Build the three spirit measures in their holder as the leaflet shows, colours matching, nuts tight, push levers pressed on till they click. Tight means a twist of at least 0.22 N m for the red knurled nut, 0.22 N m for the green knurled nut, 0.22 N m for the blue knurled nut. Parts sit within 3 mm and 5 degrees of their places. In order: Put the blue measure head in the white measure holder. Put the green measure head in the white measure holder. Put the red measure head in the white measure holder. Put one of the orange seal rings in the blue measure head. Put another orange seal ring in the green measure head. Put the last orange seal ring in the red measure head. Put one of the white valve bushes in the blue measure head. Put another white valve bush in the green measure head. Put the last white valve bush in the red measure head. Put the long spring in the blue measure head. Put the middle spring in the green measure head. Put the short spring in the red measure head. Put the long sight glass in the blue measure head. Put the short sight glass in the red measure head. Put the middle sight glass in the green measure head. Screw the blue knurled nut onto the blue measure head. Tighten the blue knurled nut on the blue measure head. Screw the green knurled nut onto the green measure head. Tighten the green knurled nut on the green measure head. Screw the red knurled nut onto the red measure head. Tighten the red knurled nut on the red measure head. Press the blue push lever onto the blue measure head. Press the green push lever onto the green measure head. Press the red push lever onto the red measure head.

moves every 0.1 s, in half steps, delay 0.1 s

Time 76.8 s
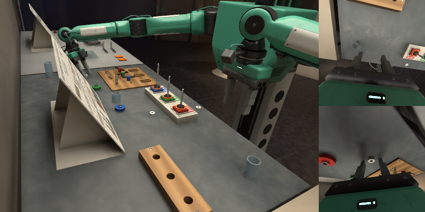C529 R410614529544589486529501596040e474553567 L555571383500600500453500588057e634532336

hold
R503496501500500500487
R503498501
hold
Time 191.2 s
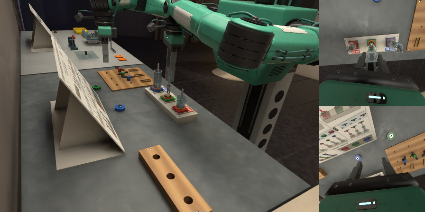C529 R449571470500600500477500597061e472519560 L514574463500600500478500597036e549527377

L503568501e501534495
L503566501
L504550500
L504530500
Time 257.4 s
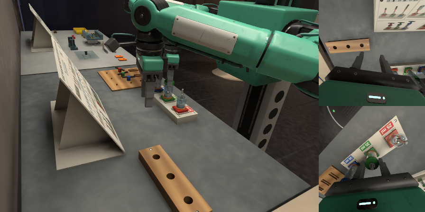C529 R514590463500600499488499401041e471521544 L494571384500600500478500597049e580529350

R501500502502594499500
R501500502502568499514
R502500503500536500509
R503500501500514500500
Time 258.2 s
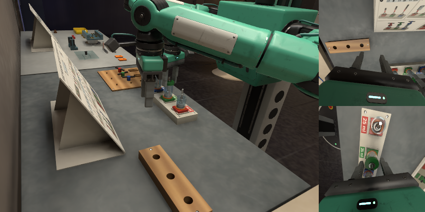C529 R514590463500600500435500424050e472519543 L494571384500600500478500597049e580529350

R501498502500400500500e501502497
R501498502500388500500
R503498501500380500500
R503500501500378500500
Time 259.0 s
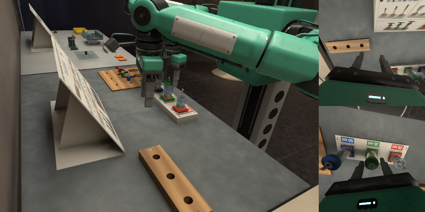C529 R514590463500600500580500440050e471522544 L494571384500600500478500597049e580529350

R501500502500380500500e500504500
R501500502500378500500
R501498502500380500500
R501498502500378500500
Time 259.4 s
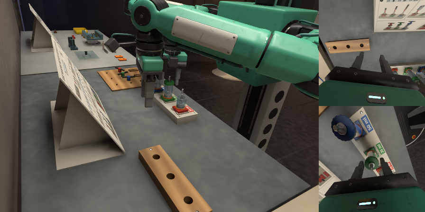C529 R514590463500600500597500524050e471523544 L494571384500600500478500597049e580530350

R501498502500380500500e498506504
R501498502500384500500
R501498502500404500500
R503500501500430500500
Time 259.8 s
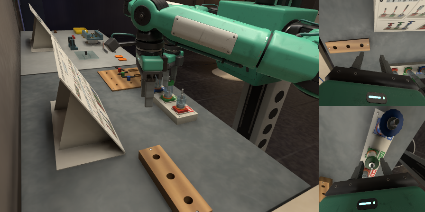C529 R514590463500600500545500589050e471525544 L494571384500600500478500597049e580529350

R501498502500462500500
R501498502500486500460
R501498502500498500460
R503498501500502500460
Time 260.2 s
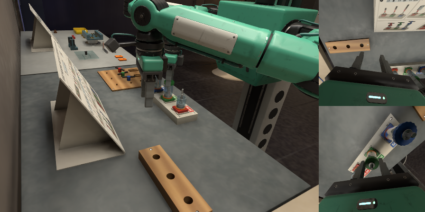C529 R514590463500600500522500598041e471526544 L494571384500600500478500597049e580529350

hold
hold
hold
R501500502500542500500
R501500502500586500500e499496503
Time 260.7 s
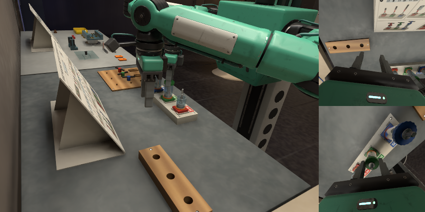C529 R514590463500600500523500597041e471526544 L494571384500600500478500597049e580529350

R501498502500604500500
R500498500500604500500
R500498500500604500500e500496500
R501498502498606501500
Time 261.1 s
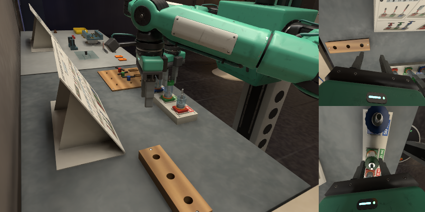C529 R514590463500600500579500561041e471525544 L494571384500600500478500597049e580529350

R503498501498606501500e502492499
R502498499500604500500
R502498499500592500500
R503498501498580501500
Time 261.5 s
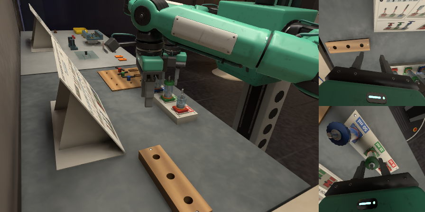C529 R514590463500600500599500488041e471523544 L494571384500600500478500597049e580529350

R501498502498566501500
R501498502500556500500e499496503
R503498501500546500500
R503498501500540500500
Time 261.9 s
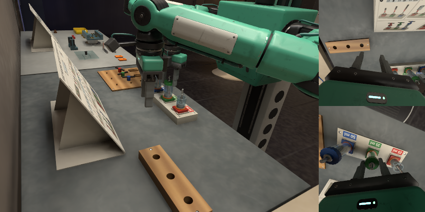C529 R514590463500600500581500441041e471523544 L494571384500600500478500597049e580529350

R501498502500536500500
R501498502500530500500
R501498502500526500500
R501498502498522501500
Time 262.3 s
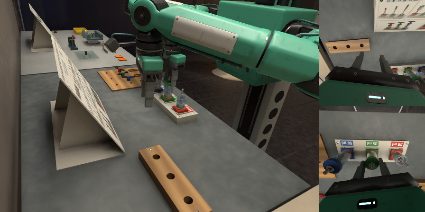C529 R514590463500600500562500422041e471522544 L494571384500600500478500597049e580529350

R501498502498522501500
R501498502500522500500e502494496
R501498502500522500500
R501498502500522500500
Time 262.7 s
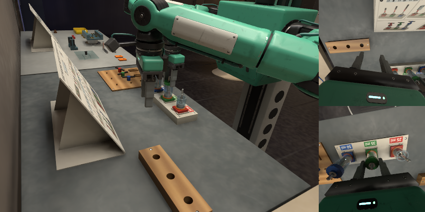C529 R514590463500600500549500413041e471522544 L494571384500600500478500597049e580529350

R501498502500522500500
R501498502500520500500
R501498502500516500500
R501498502500512500500
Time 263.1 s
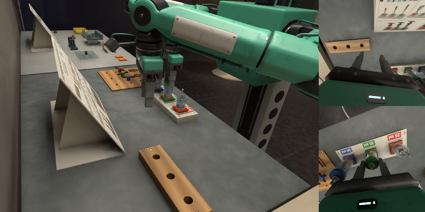C529 R514590463500600500536500407041e471521544 L494571384500600500478500597049e580529350

R501498502500510500500
R501498502500510500500
R501498502500510500500
R501498502500508500500
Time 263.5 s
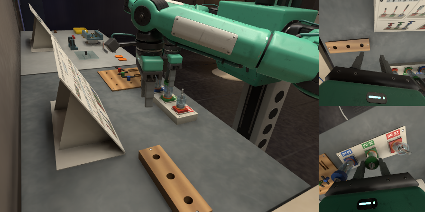C529 R514590463500600500529500404041e471521544 L494571384500600500478500597049e580529350

R501498502500508500500
R501498502500510500500
R501498502500510500500
R501498502500508500500
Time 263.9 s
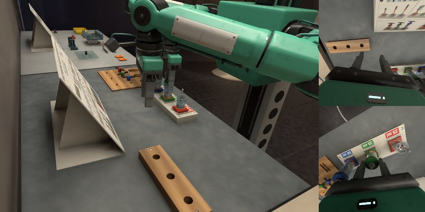C529 R514590463500600500524500403041e471521544 L494571384500600500478500597049e580529350

R503498501501508502500
R503498501499510503500
R503498501498514501500
R501498502500520500500
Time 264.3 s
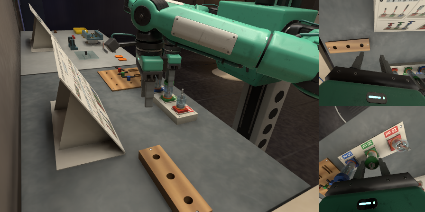C529 R514590463500600500518500402041e471521544 L494571384500600500478500597049e580529350

R501498502500522500500
R503498501500522500500
R503500501500522500500
R501498502500498500500
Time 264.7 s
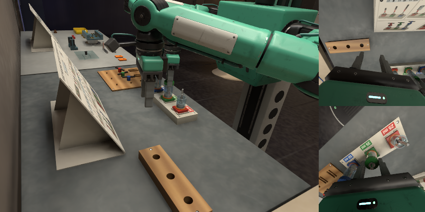C529 R514590463500600500504500400040e471521544 L494571384500600500478500597049e580529350

hold
hold
hold
hold
R503498501500498500514
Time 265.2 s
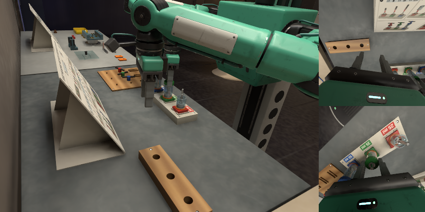C529 R514590463500600500505500400040e471521544 L494571384500600500478500597049e580529350

R503498501500498500512
hold
hold
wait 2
R501480502
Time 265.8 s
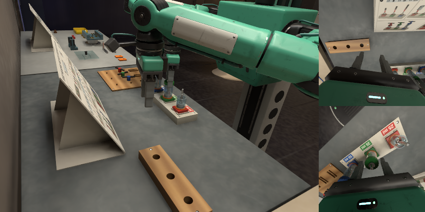C529 R514590463500600500506500400052e471521544 L494571384500600500478500597049e580529350

R501454502
R500424500
R494406501500500500509
R471418510500492500500
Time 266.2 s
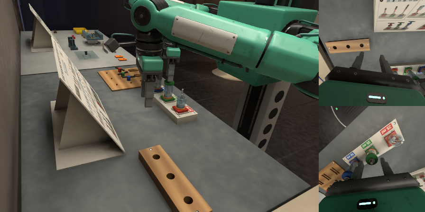C529 R514581463500600500506500400052e472517545 L494571384500600500478500597049e580529350

R445444521500478500500
R414488532500456500500
R391518539500436500500e500532570
R385532541500422500500
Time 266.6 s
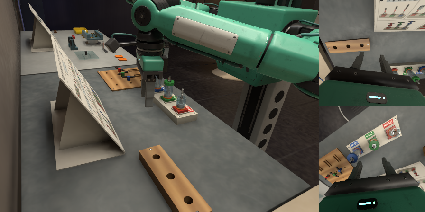C529 R503570466500600500523500403061e473514554 L494571384500600500478500597049e580529350

R390532538501414502500
R394532537501410502500
R399532537499408503500
R405530536498408501500
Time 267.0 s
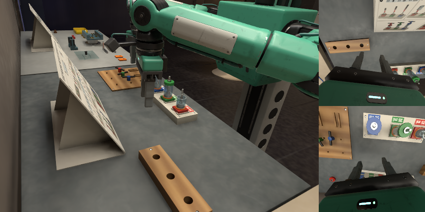C529 R479577474500600500574500433061e473522567 L494571384500600500478500597049e580529350

R410528532500410500500e503520521
R407526532501408502500e503514517
R409524531499408503500
R408526533499408503500
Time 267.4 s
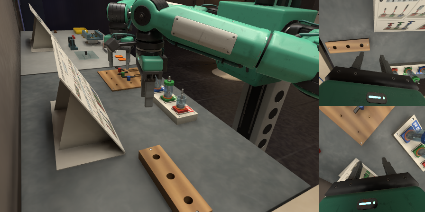C529 R458583481500600500600500493061e474527573 L494571384500600500478500597049e580530350

R409526535501408502500
R409528535500410500500
R407528535500408500500
R402530535499410503500
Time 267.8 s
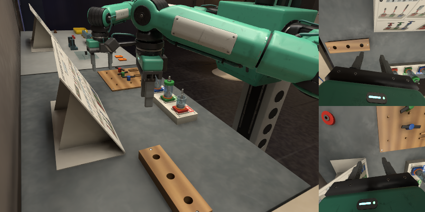C529 R438589488501600500582500557061e474531574 L494571384500600500478500597049e580529350

R393530535499410503500e493514472
R388532539501414502500e489514458
R388534539501424502500e487516447
R394534537501444502500
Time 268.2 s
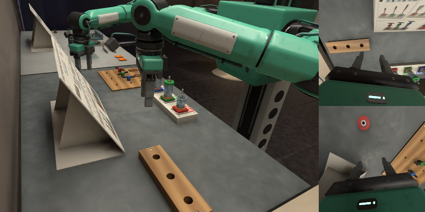C529 R415596496500600500531500595061e473535570 L494570384500600500478500597049e580529350

R402530535499466503500
R429520526499484503500
R457510514
R480502505
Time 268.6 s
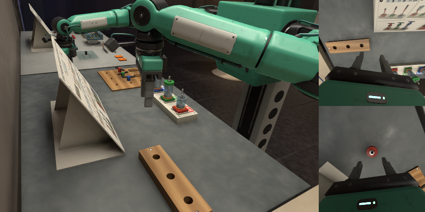C529 R395603503501600500503500600061e471539558 L494571384500600500478500597049e580530350

hold
hold
R504496500
hold
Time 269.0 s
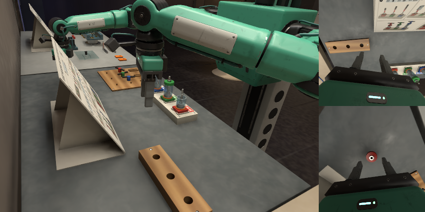C529 R392604504500600500502500600061e471539555 L494570384500600500478500597049e580530349

hold
R502512499
R501526497
R499538498
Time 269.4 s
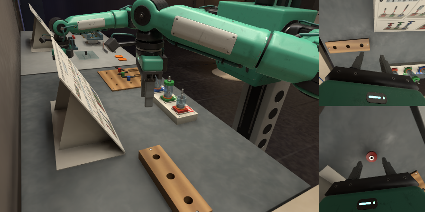C529 R392604504500600500503500600061e470540555 L494570384500600500478500597049e580530350

R500538500
R502536503502502499500
R504526502
R504514500
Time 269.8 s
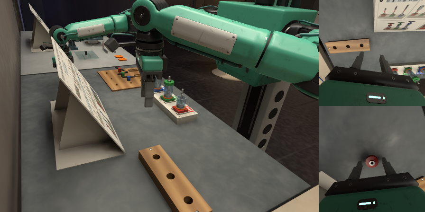C529 R391613504500600500503500600061e471544552 L494571384500600500478500597049e580530350

hold
hold
R503496501500500500487
hold
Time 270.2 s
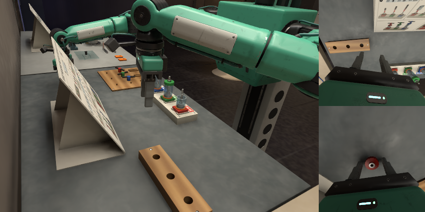C529 R391615504500600500503500600061e471545552 L494571384500600500478500597049e580530350

hold
hold
R503496501498500501460
R503496501498500501460
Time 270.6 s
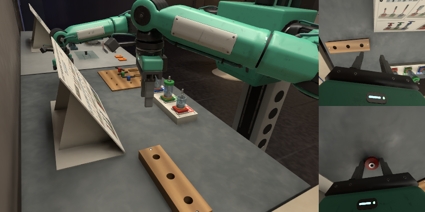C529 R391615504501600500503500600048e471545551 L494571384500600500478500597049e580530349

R503498501501500502490
R504498500501500502490
R504496500500500500490
hold
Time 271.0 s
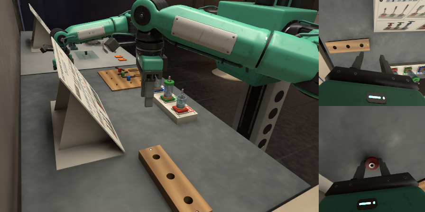C529 R391615504500600500503500600040e471545552 L494571384500600500478500597049e580530350

R503498501
hold
hold
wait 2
R504478500
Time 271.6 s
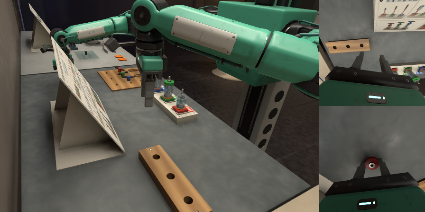C529 R391615504500600500503500600040e471545552 L494571384500600500478500597049e580530350

R510458497
R528436488500496500500
R554426477500494500500
R584434464500488500500
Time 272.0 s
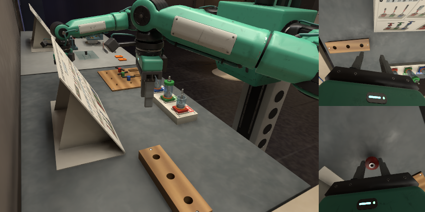C529 R395606502500600500502500600040e471541555 L494571384500600500478500597049e580530349

R605456454499482498500
R614468446499478498500
R616470445501476497500
R621472445501474497500
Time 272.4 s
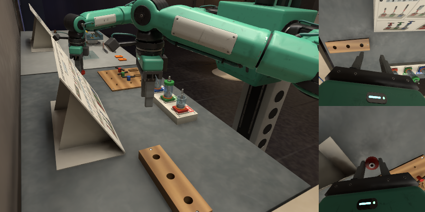C529 R416596492499600500488500599040e472536567 L494571384500600500477500597049e580530350

R622474444499472498500e500482500
R621474442499468498500e499486494
R619474441499468498500e496492481
R618476444501468497500e494488471
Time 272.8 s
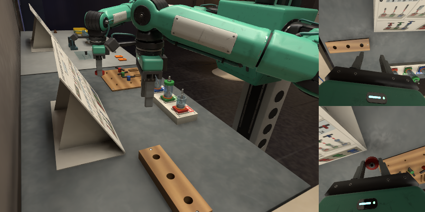C529 R441591480499600500467500594040e473532569 L494570384500600500478500597049e580529349

R619478446502466499500e494488466
R619474446500466500500
R621472445499466498500
R617472447499468498500
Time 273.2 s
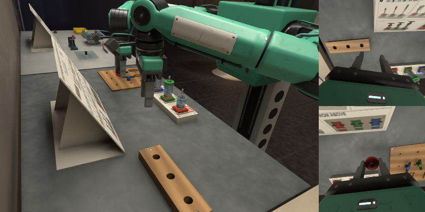C529 R466586469499600500445499584040e472529563 L494571384500600500478500597049e580530350

R614474446501468497500
R616474448502470499500
R617474449500472500500
R619474450499474498500e501482420
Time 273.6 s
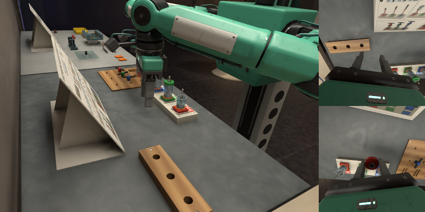C529 R491581458499600501428499569040e471527550 L494571384500600500478500597049e580530350

R619474450499476498500e506478413
R617474449500478500500e513476404
R610480451500482500500
R587502458499488498500
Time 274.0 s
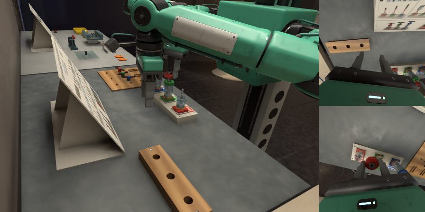C529 R515575447499600501417499556040e472522532 L494571384500600500478500597049e580529350

R562528470499494498500
R531540486
R511536498
R502520503
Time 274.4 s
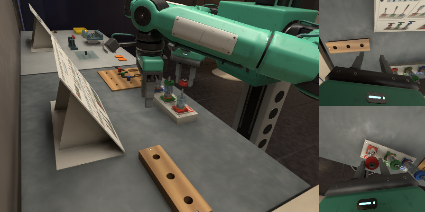C529 R526581441500600500415500552040e475523518 L494571384500600500478500597049e580529350

hold
R501498502
hold
hold
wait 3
